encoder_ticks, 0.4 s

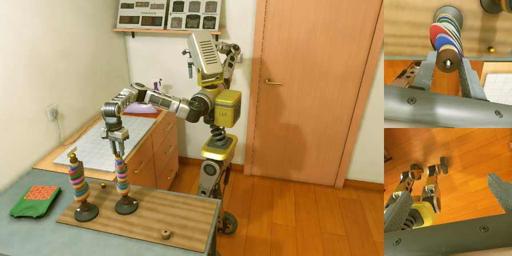R joints 1 118 36 120 -47 103 -136, 273 -297 1256, 0 0 -100, 0 -100 0, 110. L joints 113 18 79 85 69 95 -19, 244 612 1171, 0 0 -100, 100 -6 0, 34. Torso joints 482. Base. Camera -535 1504 1894, 37 -80 -47, -91 -41 -2
2058,3387,2459,3413,1518,3224,504,110,3328,2249,2946,3020,2833,3130,1828,34,482,0,0,2048

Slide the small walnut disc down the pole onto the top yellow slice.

2058,3386,2458,3413,1517,3224,504,110,3330,2241,2941,3026,2830,3135,1834,48,482,0,0,2048
